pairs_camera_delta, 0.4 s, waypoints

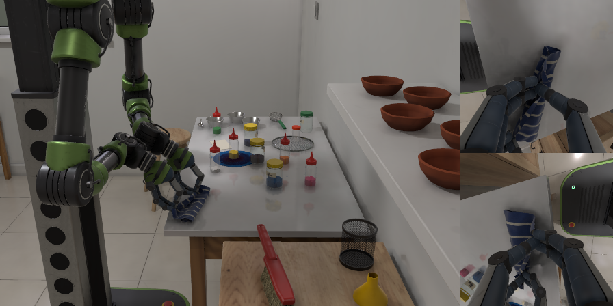R -173 161 1471, 35 87 35, -93 28 23, 0, tips 0 -2 143, 12 3 145, -12 4 145. L -118 122 1568, 35 87 35, 93 -28 -23, 0, tips 0 6 142, 12 -6 144, -12 -6 144. Base. Camera 728, -1 -93 -37

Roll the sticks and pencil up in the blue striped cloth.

R: position x=-1 y=+2 z=+1 grip=+1 thumb thumb_x=+0 thumb_y=+7 thumb_z=-3 index index_x=+0 index_y=-6 index_z=-3 middle middle_x=+0 middle_y=-7 middle_z=-3 | L: position x=+0 y=+1 z=+1 thumb thumb_x=+0 thumb_y=-6 thumb_z=-3 index index_x=+0 index_y=+4 index_z=-2 middle middle_x=+0 middle_y=+5 middle_z=-2 | base forward=+0 left=+0 turn_left=+0.0
